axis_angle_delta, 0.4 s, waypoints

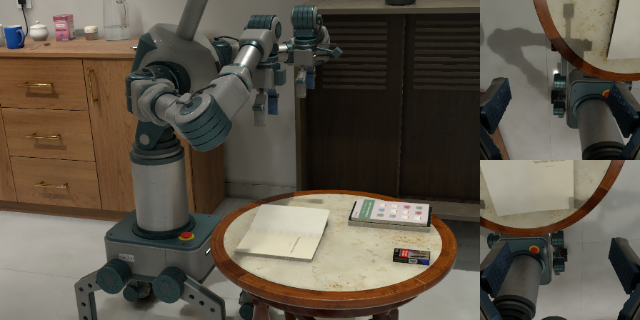R 411 -188 812, 0 0 -100, 0 -100 0, 96. L 416 178 792, 0 0 -100, 0 -100 0, 96. Base. Camera 873 -1620 1246, -33 88 -33, 94 33 -5

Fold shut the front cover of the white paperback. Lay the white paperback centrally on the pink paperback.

right position: 0.2 -0.6 -1.4; rotation: 0.99 -0.17 0.01 1.0; gripper: 9.0
left position: 0.1 -0.6 -1.3; rotation: -1.00 -0.01 0.00 2.6; gripper: 9.0
base: 0.0 0.0 0.0
